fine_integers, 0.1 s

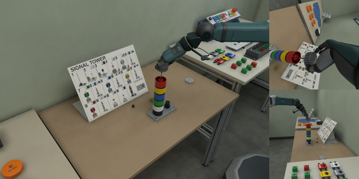R 784 30 311, 38 -43 -82, 76 65 1, 33, tips 16 14 124, 15 78 125, 6 45 63. Base. Camera 750 901 827, 15 -78 -61, -98 -19 1
78441,3006,31115,10778,23302,-3277,3277,1586,1361,12423,1520,7816,12526,613,4461,6311,0,0,0

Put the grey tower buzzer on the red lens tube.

78383,3025,31115,10771,23326,-3263,1782,1799,2940,12220,1700,6223,12341,613,4463,6302,-2,0,0
